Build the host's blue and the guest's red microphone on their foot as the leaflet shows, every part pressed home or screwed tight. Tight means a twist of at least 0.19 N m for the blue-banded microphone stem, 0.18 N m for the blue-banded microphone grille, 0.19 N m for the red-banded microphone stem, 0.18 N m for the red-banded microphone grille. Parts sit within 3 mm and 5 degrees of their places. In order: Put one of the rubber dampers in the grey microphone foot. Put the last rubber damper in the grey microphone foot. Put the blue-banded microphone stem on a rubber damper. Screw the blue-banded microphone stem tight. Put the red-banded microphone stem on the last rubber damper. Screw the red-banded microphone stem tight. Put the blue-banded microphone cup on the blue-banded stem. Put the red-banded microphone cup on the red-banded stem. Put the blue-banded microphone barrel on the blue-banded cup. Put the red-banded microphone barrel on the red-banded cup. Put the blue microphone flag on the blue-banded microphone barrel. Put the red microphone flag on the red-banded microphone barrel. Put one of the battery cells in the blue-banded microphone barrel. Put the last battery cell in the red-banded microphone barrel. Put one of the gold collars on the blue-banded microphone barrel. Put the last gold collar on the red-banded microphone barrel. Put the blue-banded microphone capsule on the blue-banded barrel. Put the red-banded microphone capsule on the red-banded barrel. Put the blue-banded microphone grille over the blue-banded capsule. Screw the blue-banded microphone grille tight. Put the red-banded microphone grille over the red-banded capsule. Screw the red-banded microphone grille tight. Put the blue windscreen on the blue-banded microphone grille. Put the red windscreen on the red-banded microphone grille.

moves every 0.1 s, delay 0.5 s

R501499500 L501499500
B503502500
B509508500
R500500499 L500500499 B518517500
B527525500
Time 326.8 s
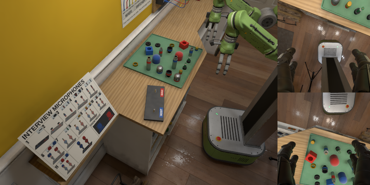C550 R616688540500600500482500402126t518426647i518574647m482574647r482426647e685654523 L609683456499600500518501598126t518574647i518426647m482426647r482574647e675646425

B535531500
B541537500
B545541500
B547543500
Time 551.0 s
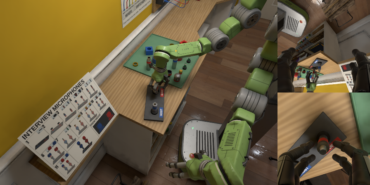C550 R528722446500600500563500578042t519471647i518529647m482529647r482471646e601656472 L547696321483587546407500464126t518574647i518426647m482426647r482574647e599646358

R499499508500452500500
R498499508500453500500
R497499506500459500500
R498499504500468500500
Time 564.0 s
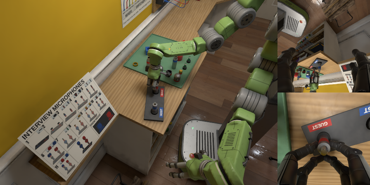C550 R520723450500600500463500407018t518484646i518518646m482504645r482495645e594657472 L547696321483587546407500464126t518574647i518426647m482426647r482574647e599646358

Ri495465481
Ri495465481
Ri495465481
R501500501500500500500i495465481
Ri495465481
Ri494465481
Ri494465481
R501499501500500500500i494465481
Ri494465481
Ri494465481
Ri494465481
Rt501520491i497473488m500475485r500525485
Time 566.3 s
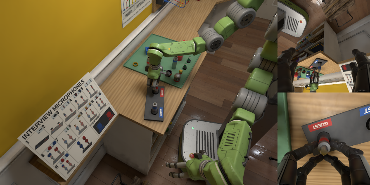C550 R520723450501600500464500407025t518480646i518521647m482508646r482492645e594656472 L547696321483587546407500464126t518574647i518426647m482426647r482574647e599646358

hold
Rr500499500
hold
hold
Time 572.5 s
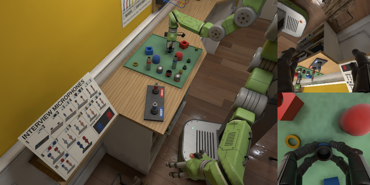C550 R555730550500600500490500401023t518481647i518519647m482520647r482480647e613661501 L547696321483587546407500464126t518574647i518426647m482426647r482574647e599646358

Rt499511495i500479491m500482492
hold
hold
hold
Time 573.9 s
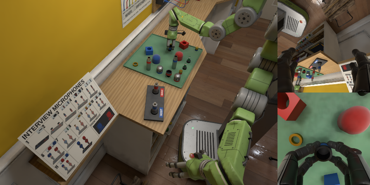C550 R555724550500600500490500400014t519486645i518516645m482514645r482482646e614660501 L547696321483587546407500464126t518574647i518426647m482426647r482574647e599646358

R488482457r500530485
R486490452i501472486
R485495451
R485496451
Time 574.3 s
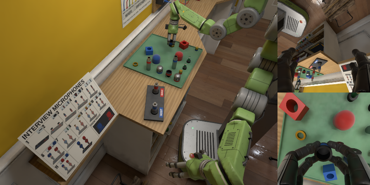C550 R554711548500600500490500401013t519486645i518516645m482514645r482483645e614658499 L547696321483587546407500464126t518574647i518426647m482426647r482574647e599646358

R486496452
R486496452
R485496452
R485496451
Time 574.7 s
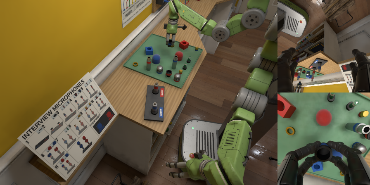C550 R549704529500600500490500401013t519487645i518516645m482514645r482483645e615658493 L547696321483587546407500464126t518574647i518426647m482426647r482574647e599646358

R486496451
R486496452
R486495452
R487495451i501472486m501473486r501530485
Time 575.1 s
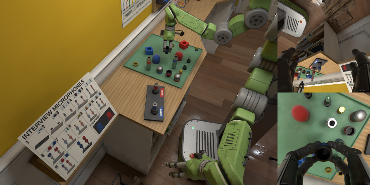C550 R542703508500600501490501401013t519487645i518516645m482514645r482483645e614658488 L547696321483587546407500464126t518574647i518426647m482426647r482574647e599646358

R488496452
R489497452
R490498452
R491498451
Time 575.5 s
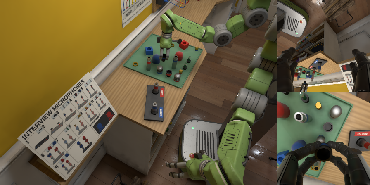C550 R535701487500600501490501401013t519487645i518515645m482514645r482483645e609658484 L547696321483587546407500464126t518574647i518426647m482426647r482574647e599646358

R492499451
R493499450
R493499450
R493499451
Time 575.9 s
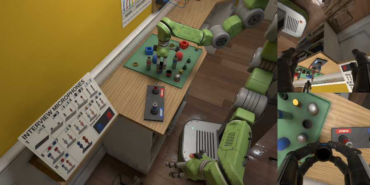C550 R530700465500600500490500401013t519487645i518515645m482514645r482483645e603657477 L547696321483587546407500464126t518574647i518426647m482426647r482574647e599646358

R493498453t498515493i501472486m501473486r501530484
R493498456i501472486m501473486r501530484
R494499460i501472486m501474486r501530484
R495500466i501472486m501473486r501530484
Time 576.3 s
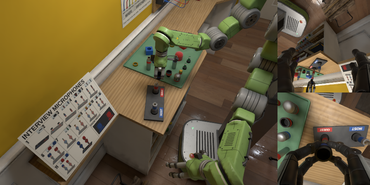C550 R526700443501600500490500401012t519487645i518515645m482514645r482483645e596654468 L547696321483587546407500464126t518574647i518426647m482426647r482574647e599646358

R496502472i501472486m501473486r501530484
R498506479i501472486m501473486r501530484
R499510488i501472486m501473486r501530484
R500512495i501472486m501473486r501530484
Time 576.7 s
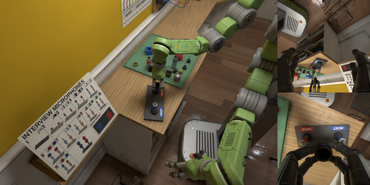C550 R523700423501600501490501401012t519487645i518515645m482514645r482483645e589649458 L547696321483587546407500464126t518574647i518426647m482426647r482574647e599646358

R501509499i501472486m501473486r501530484
R501505500t499513495i502475489m502477489r501526487
Rt499509497i502481492m502482492r502521491
Ri502481492m502482492r502521490
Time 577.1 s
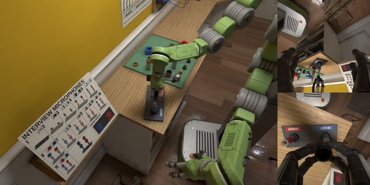C550 R521702411501600500490500401012t519487645i518515645m482514645r482484645e586645453 L547696321483587546407500464126t518574647i518426647m482426647r482574647e599646358

Ri502479491m502482492r502521490
Ri502479491m502482493r502523490
Ri502479491m502483492r502523489
Ri502479491m502483492r502523489
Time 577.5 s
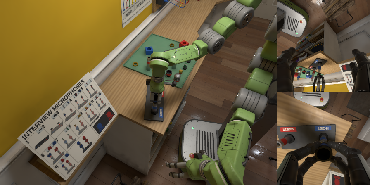C550 R521706410500600500490500401013t519487645i518515645m482514645r482483645e586646453 L547696321483587546407500464126t518574647i518426647m482426647r482574647e599646358

R502499502i502479491m502482492r502523489
Ri502479491m502483492r502523489
Rt498510495i502479491m502483492r502523489
Ri502480491m502483492r502523489
Ri502480491m502483492r502523489
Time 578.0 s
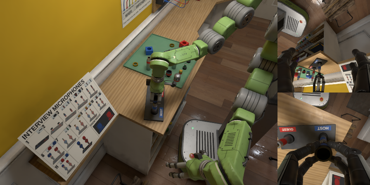C550 R521706410500600500490500401013t519486645i518515645m482514645r482483645e586646453 L547696321483587546407500464126t518574647i518426647m482426647r482574647e599646358

Rt499510496i502479491m502482492r502523490
Ri502479491m502482492r502523490
R502500501i502479491m502482492r502523490
R502501501i502480491m502482493r502523490
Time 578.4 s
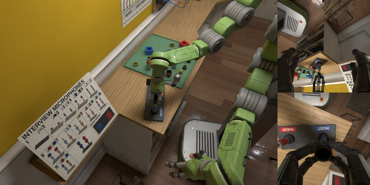C550 R521705410500600500490500401013t519486645i518515645m482514645r482483645e586646453 L547696321483587546407500464126t518574647i518426647m482426647r482574647e599646358

R502502501i502480491m502482493r502523490
Ri502479491m502482493r502523490
R501501501i502479491m502482492r502523490
R501501501i502480491m502482492r502523489
R501501501i502480491m502482492r502523489
R502501501i502480491m502482492r502523489
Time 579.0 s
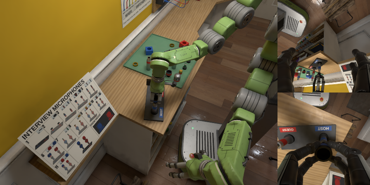C550 R521706410500600500490500401013t519486645i518515645m482514645r482483645e586646453 L547696321483587546407500464126t518574647i518426647m482426647r482574647e599646358

R502501501i502480491m502482492r502523489
Ri502480491m502482492r502523489
R501501501i502480491m502482492r502523490
R501502501i502480491m502482492r502523490
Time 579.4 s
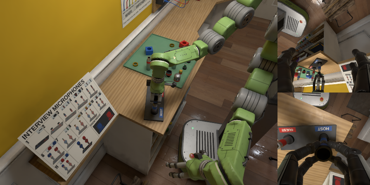C550 R521707410500600500490500401013t519486645i518515645m482514645r482483645e586646453 L547696321483587546407500464126t518574647i518426647m482426647r482574647e599646358

R501502501i502480491m502482492r502523489
R501502501i502480491m502482492r502523489
Ri502480491m502482492r502523489
R502501501i502480491m502482492r502523489
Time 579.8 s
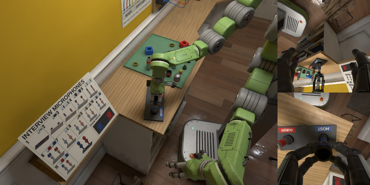C550 R521707410500600500490500400013t519486645i518515645m482514645r482483645e586647453 L547696321483587546407500464126t518574647i518426647m482426647r482574647e599646358

R502501501i502480491m502482492r502523489
R502502501t498510496i502480491m503482492r502523489
R501502501i503480491m503482492r502523489
R501502501i503480491m503482492r502523489
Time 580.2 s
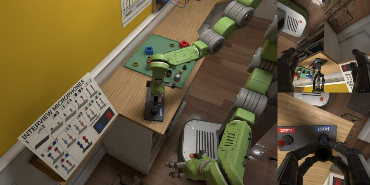C550 R521709410500600500490500401013t519486645i518515645m482514645r482483645e586647453 L547696321483587546407500464126t518574647i518426647m482426647r482574647e599646358

R501501501i503480491m503482492r502523490
R501501501i503480491m503482492r503523490
R502502501i503480491m503482492r503523490
R502502501t499511495i503478490m503481491r503524488
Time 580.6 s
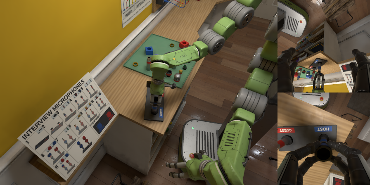C550 R521710410500600500490500401013t519486645i518515645m482514645r482483645e586647453 L547696321483587546407500464126t518574647i518426647m482426647r482574647e599646358

Rt499513494i503475488m503478489r502527486
Rt499515493i502472486m502475487r502529485
Rt498516492i502471485m502473486r502530484
Ri503472486m502474486r502530484
R502502501i503472486m503474486r502530484
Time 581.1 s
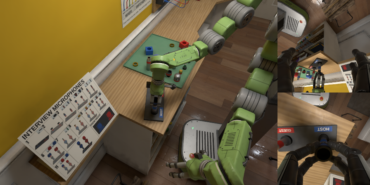C550 R521710410500600500490500400013t519486645i518515645m482514645r482483645e586647453 L547696321483587546407500464126t518574647i518426647m482426647r482574647e599646358

Ri503472486m503474486r502530485
R502503501i503472486m503474486r502530484
R501504501i503472486m503474486r503530484
Ri503472486m503474486r503530484
Ri503472487m503474487r503530485
Ri503472487m503474487r503530485
Ri503472487m503474487r503530485
Ri503473486m503474487r503530485
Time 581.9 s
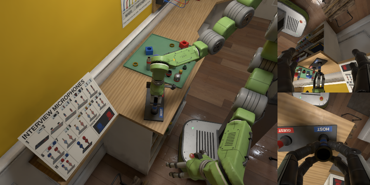C550 R521711410500600499490499400012t519487645i518515645m482514645r482483645e586647453 L547696321483587546407500464126t518574647i518426647m482426647r482574647e599646358

Rt498516493i503473486m503474487r503530485
Ri503473486m503474487r503530485
Ri503473487m503474487r503530485
Ri503473487m503474487r503530485
Ri503473487m503474487r503530485
R502502502i503473486m503474486r503530484
R501501502i503473486m503474486r503530484
R501500501i503472486m503474486r503530484
Ri503473486m503474486r503530484
Ri503473486m503474486r503530484
Ri503473486m503474486r503530484
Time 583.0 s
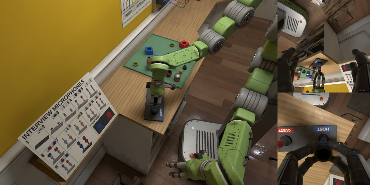C550 R521711410500600499490499400012t519487645i518515645m482514645r482484645e586647453 L547696321483587546407500464126t518574647i518426647m482426647r482574647e599646358

Ri503473486m503474486r503530484
Ri503473486m503474486r503530484
Ri503473486m503474486r503530484
Ri503473486m503474486r503530484
Ri503473486m503474486r503530484
Ri503473486m503474486r503530484
R501499502i503473486m503474486r503530484
R501498501i503473486m503474486r503530484
Ri503472486m503473486r503530484
R501497501t498513494i503476489m503477489r503526487
Rt498509496i503481492m503482492r503521490
R501497501t498510496i503480491m503481491r503523490
Rt498513495i503475489m503477489r503526488
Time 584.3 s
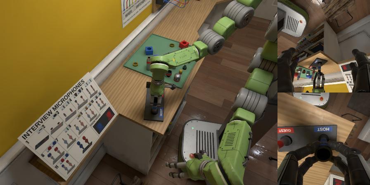C550 R521711410500600500490500401012t519487645i518515645m482514645r482484645e586647453 L547696321483587546407500464126t518574647i518426647m482426647r482574647e599646358

Rt498515493i503472486m503474487r503530485
Rt498516492i503471485m503473486r503531484
R501497501i503472485m503473485r503530484
Ri503472485m503473485r503530484
Ri503472485m503473485r503530484
Ri503472486m503473486r503530485
R502499501i503472486m503473486r503530485
Ri503472485m503473485r503530484
Ri503472486m503473486r503530485
Ri503472486m503473485r503530484
R501499501i503472486m503473485r503530484
Ri503472486m503473485r503530484
Ri503472486m503473486r503530485
Ri503472486m503473486r503530485
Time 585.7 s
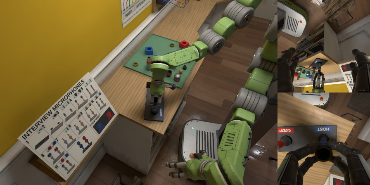C550 R521710410500600500490500401013t519487645i518515645m482514645r482484645e586647453 L547696321483587546407500464126t518574647i518426647m482426647r482574647e599646358

Rt499511495i502480491m502480491r502522490
Rt500503499i501494498m501494498r501507498
Rt500499500i500501500m500501500r500499500
Rt500499500i500501500m500501500r500499500
Rt499498500i500501500m500502500r500499500
Rt499498500i500502500m500502500r500498500
Rt499493500i500506500m500508500r500494500
Rt499489500i500510500m500511500r500490500
Rt500488501m500512501
Rt500494501i500504501m500505501r500497501
Rt500499501
hold
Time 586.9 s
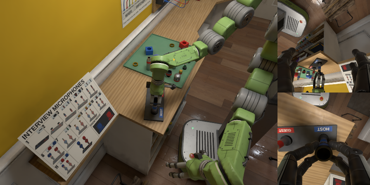C550 R521710410500600500490500401022t519482645i518520646m482519646r482479646e586647453 L547696321483587546407500464126t518574647i518426647m482426647r482574647e599646358

Rm500499500
hold
hold
R502493501
R502487501500501500500
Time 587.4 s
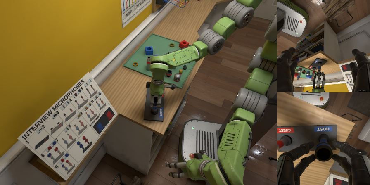C550 R521710410500600500490500401038t518473647i518527647m482528647r482473647e586647453 L547696321483587546407500464126t518574647i518426647m482426647r482574647e599646358

R502482502
R503480506500502500500
R506484515500503500500
R509490525500504500500
R513495535501504499500
R515498541501504499500
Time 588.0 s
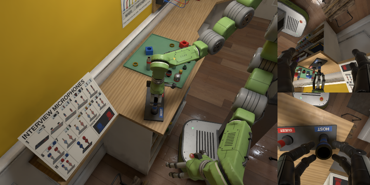C550 R521707411500600500489500401038t518473647i518527647m482527647r482473647e587647453 L547696321483587546407500464126t518574647i518426647m482426647r482574647e599646358

R517500545500504500500
R518501547500504500500
R519501548501504499500
R518501549501504499500
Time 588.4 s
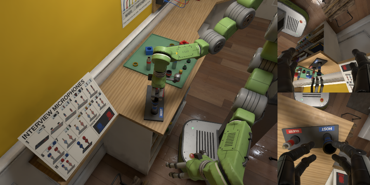C550 R524701418499600499485499401038t518473647i518527647m482527647r482473647e591651459 L547696321483587546407501464126t518574647i518426647m482426647r482574647e599646358

R518502549501504499500
R518502549501504499500
R517502549501504499500
R518502549501504500500
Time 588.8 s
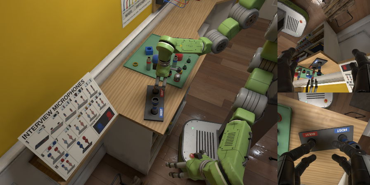C550 R531701437499600499479499402038t518473647i518527647m482527647r482473647e601657470 L547696321483587546407500464126t518574647i518426647m482426647r482574647e599646358

R518504549501504500500
R519508547501504499500
R516519542501504499500
R512530534501504500500
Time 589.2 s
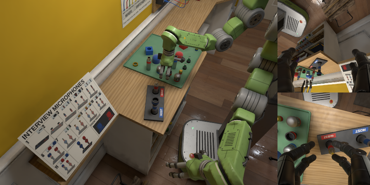C550 R538701458500600499473499404038t518473647i518527647m482527647r482473647e611660478 L547696321483587546407500464126t518574647i518426647m482426647r482574647e599646358

R507536523501504500500
R504537513501504500500
R502534506500504500500
R502529502500504501500
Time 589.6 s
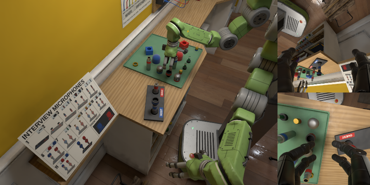C550 R545704478500600499467499405038t518473647i518527647m482527647r482473647e620663483 L547696321483587546407500464126t518574647i518426647m482426647r482574647e599646358

R502523501501504501500
R502518500
R501512500500502501500
R501506500
